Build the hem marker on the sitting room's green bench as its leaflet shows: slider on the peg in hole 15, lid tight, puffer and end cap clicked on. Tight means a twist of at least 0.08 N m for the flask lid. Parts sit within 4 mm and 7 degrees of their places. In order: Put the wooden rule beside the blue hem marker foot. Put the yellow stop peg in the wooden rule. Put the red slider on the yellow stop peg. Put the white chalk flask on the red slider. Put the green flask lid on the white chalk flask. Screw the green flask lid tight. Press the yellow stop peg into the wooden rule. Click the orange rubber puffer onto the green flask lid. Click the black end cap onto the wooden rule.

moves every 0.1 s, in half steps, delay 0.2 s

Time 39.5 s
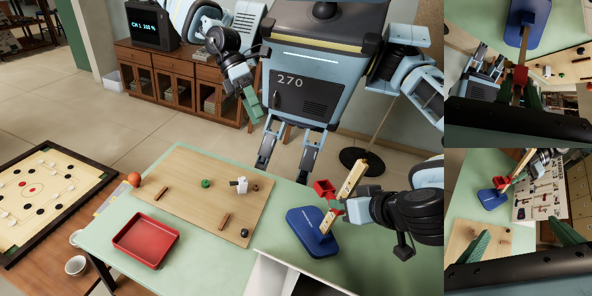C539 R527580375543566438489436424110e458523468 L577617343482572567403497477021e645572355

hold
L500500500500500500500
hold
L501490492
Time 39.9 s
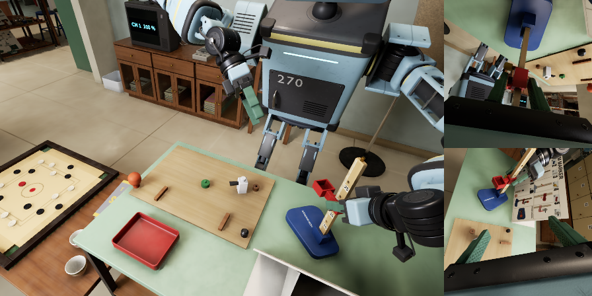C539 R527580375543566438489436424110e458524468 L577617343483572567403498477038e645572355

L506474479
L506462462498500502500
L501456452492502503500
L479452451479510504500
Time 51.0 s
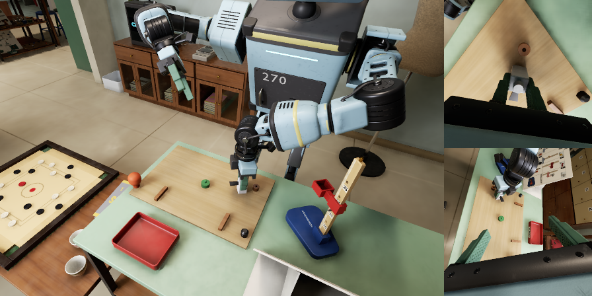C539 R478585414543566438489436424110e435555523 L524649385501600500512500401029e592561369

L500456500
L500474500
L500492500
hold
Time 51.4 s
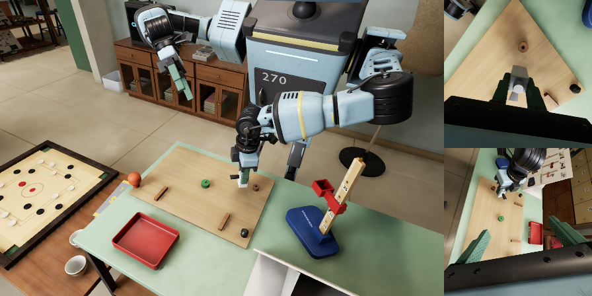C539 R478585414543566438489436424110e435555523 L523640385500600500512500401029e593557368

hold
L511486493500468500500e510482497
L521472488500438502500e525470493
L526466485500428502500e533468490
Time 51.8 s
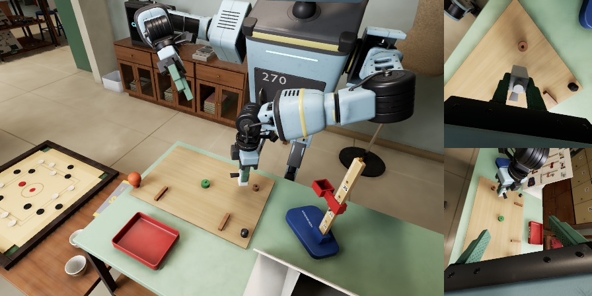C539 R478584414543566438489436424110e435555523 L525638384500600500528500404029e594556368

L528470487502428500500e531472491
L528470487502428500500
L526468485500426502500
L528474487500426502500e529474495
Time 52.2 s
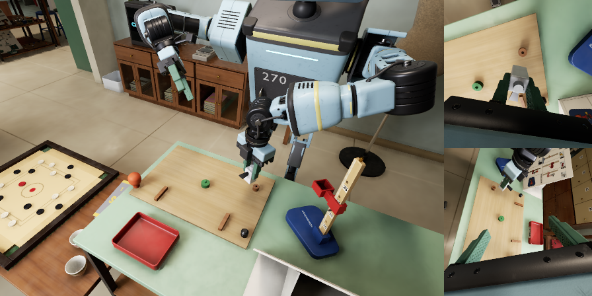C539 R478585414543566438489436424110e435554523 L531631381499600500574501432029e601549366

L526470487500426502500e528470497
L526470487502428502500e530472497
L528468487502428502500e532470500
L528468485500428502500
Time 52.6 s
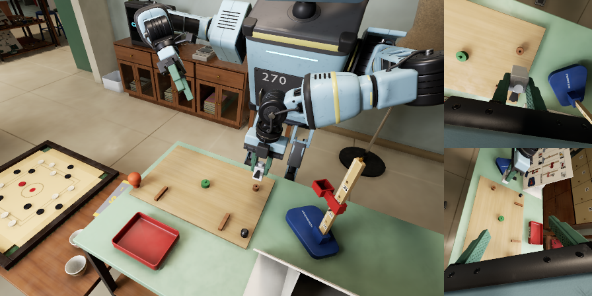C539 R478584414543566438489436424110e435555523 L535626379497600499597502475029e608543365

L528468485500426502500
L530470485500426502500e532470504
L530468487500428502500e532468506
L532468487500428502500e534470506
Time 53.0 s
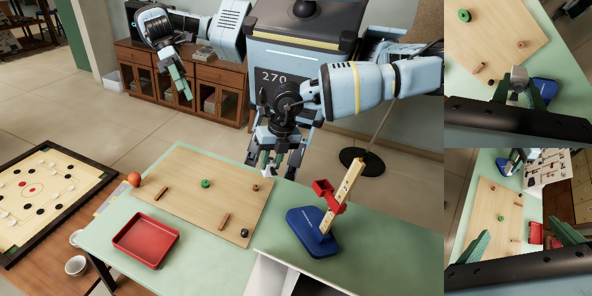C539 R478585414543566438489436424110e435554523 L542619375496600497596505529029e616537366

L530470485500426502500e534472506
L530472483502426502500e531472508
L530472483502428504500e531474510
L528472485500428504500e531476510
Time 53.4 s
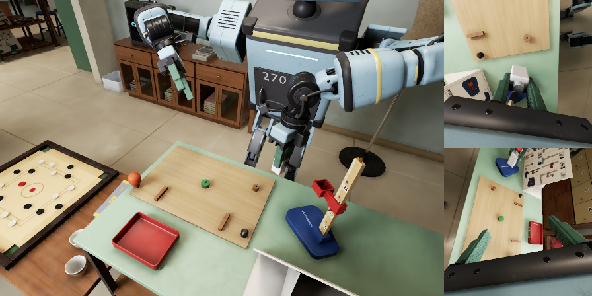C539 R478585414543566438489436424110e435554523 L548612372496600495566506575029e623531367

L528474485500428504500e527476509
L528474483500428504500e527474511
L528474483500428504500e530490505
L530476485500426502500e534504502
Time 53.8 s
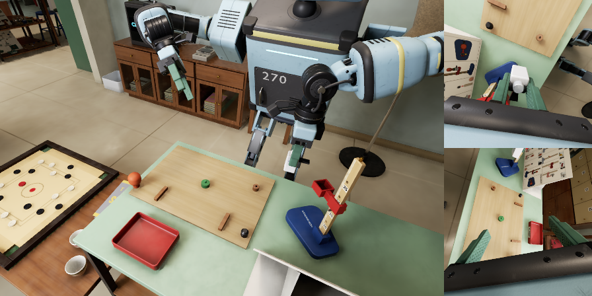C539 R478584414543566438489436424110e435554523 L555606368495600493518508598029e629525369

L530472483500426504500e534496506
L534472488500428504500e536502502
L536470488498428504500e536498504
L536478488500428502500e532504502
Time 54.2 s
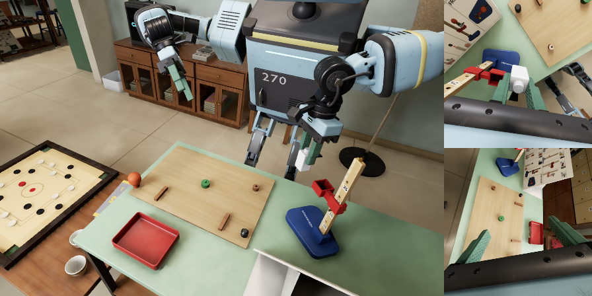C539 R478584414543566438489436424110e435554523 L562600365497599490463508593029e637525370

L532480487500426502500e530510501
L530486487500426504500e526504503
L526494487500428504500e519496506
L520498486501428506500e516506502
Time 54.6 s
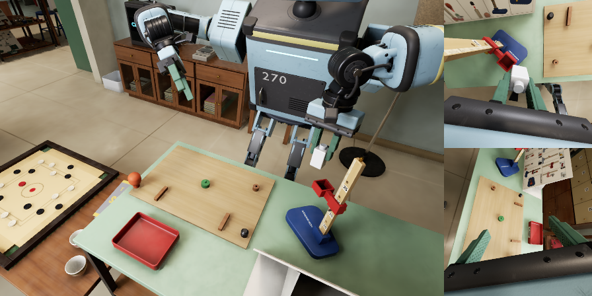C539 R478585414543566439489436424110e435555523 L569597363501599490420507560029e644526371

L516512486504426504500e513524491
L508516483503428506500e507520493
L504524482505430507500e501512494
L502536486506442505500e499514494
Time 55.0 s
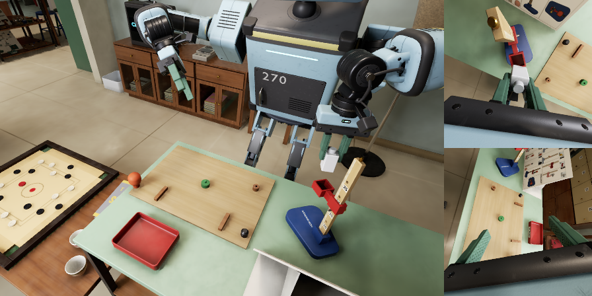C539 R478584414543566438489436424110e435554523 L572598359502600492400502509029e647529370

L500536486504458504500
L501528492502478502500
hold
hold
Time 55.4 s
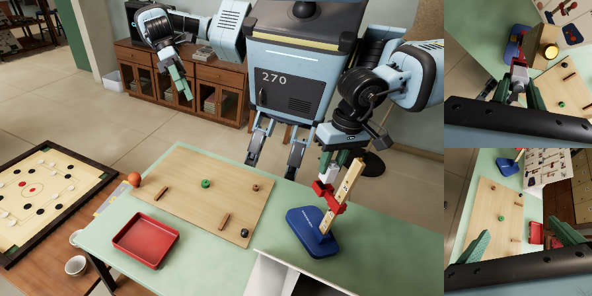C539 R478585414543566438489436424110e435555523 L573605357501600495403500477029e646532369

L500500500500500500500
hold
L500508500
L502518500
L500518500
